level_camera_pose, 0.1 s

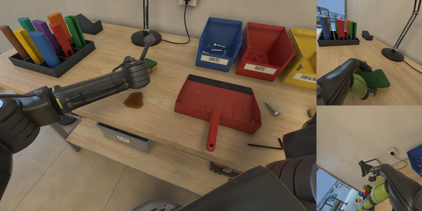R 32 -22 339, -95 4 30, 30 3 95, 96, tips 15 -12 123, 21 106 124, 4 106 125, -13 107 122, -28 104 102. L -63 370 522, 39 66 64, 83 6 -56, 46, tips 15 -15 125, 24 -74 126, 6 -76 126, -10 -41 65, -22 -40 58. Camera 394, 0 76 65, 100 0 0
R508495335405504530530503595096t500500500i500500500m500500500r500500500l500500500 L484592380539566564583506444046t500500500i500500500m500500500r500500500l500500500

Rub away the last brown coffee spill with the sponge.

L484593380539566564583506444030t500494500i500502500m500504499r500500499l501500499
